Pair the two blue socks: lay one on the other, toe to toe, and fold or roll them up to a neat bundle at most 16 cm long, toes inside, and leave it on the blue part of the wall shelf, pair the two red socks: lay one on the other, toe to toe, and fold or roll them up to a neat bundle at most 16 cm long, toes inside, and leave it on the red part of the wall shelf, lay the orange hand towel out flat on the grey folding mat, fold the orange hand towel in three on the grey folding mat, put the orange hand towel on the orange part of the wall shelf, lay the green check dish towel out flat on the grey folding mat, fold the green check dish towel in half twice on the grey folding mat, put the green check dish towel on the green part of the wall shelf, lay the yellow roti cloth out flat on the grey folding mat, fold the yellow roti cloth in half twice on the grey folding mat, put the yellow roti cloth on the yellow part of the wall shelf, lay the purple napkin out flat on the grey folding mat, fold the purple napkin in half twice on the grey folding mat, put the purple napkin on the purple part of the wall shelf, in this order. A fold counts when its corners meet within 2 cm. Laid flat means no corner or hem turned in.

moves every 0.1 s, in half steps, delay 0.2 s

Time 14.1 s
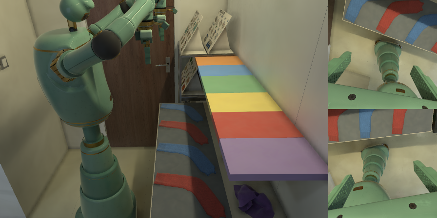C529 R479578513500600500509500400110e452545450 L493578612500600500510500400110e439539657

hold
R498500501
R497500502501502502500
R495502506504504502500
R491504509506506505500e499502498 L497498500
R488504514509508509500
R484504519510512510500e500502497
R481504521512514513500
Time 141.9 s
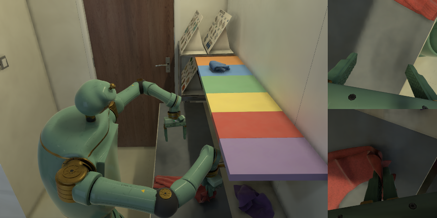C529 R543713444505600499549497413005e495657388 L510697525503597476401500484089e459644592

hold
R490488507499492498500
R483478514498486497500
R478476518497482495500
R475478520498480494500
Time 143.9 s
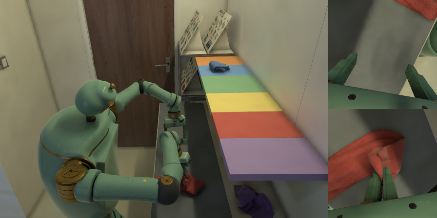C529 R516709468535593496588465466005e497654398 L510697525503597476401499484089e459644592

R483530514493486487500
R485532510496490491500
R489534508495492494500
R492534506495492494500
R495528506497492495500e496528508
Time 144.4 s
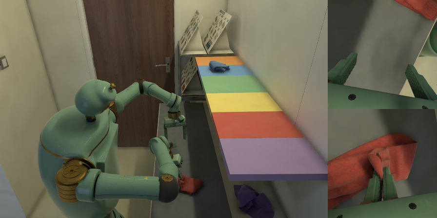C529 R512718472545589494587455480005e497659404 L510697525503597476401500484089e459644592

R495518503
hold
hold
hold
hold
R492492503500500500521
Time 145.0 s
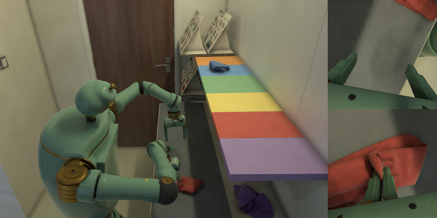C529 R511722473547588495587453483005e496663405 L510697525503597476401500484089e459644592

R484484504500500500539
R481480504
R484480502499500498519
R484478499
R483478500500500500513
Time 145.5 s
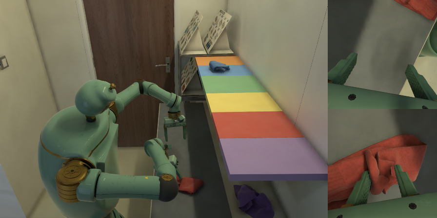C529 R508718473547588494586453483057e496659407 L510697525503597476401500484089e459644592

R484476499
R486478501
R493486500
R497496500
hold
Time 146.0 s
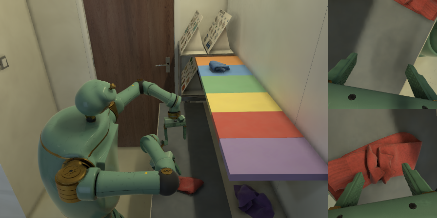C529 R504713473547588495586453483070e497654408 L510697525503597476401499484089e459644592

hold
R499474491501500509500
R499448481502500516500
R501440474502500520500e501468460
R505444469502500523507 L499500498500500500495
R511458460504498522500 L496500498503502500500
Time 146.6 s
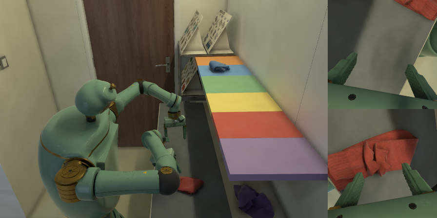C529 R504704470538592496591462483070e497649402 L510697525503597476401500484089e459644592

R517472451505496521510 L492500496506504501494
R523480439505496521500 L485502489506506501500
R527484429508496521509e483520418 L478504484506508501494
R527488421508496521500 L473506480507508500500
R525490418507496520504 L471508474508508501500
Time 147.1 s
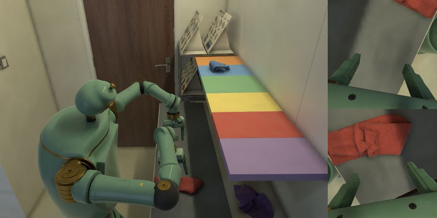C529 R510696453516599503598485485096e495649382 L506698523502598481401500489072e461644591

R519494427507494517500 L472510468508508501500
R512500435507494513500 L475512461510508500500
R510506441506494508500 L478514452510508500500
R508508450505492504500 L481514442510508500503
R507510455504494502500e476524466 L484516440510508500500
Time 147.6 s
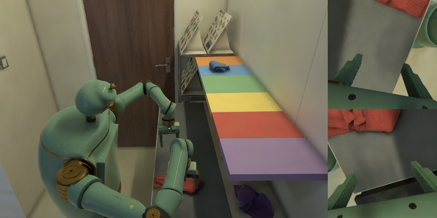C529 R515696434503599511600498491100e487653364 L499702512500599490400500497072e470643585

R504508460504494502500 L485516444508508501495
R501506477 L490510465
R500502493
L498500501
R498498501
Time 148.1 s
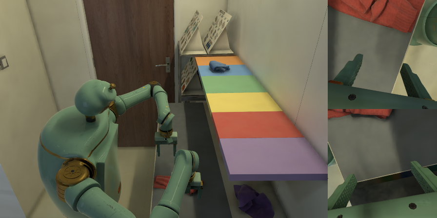C529 R516697427501599513600500494100e482657358 L497705502499600495400499501070e480642575

hold
hold
hold
L488508467503502500490
L477516433504504499481
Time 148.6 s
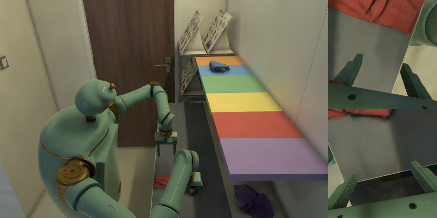C529 R516697427501599513600500494100e482657358 L497705502499600494400499501070e480642575

L476526426504504499500
L481532435504504499491
L483538446504506499500
L485544454
L489552464500502497500
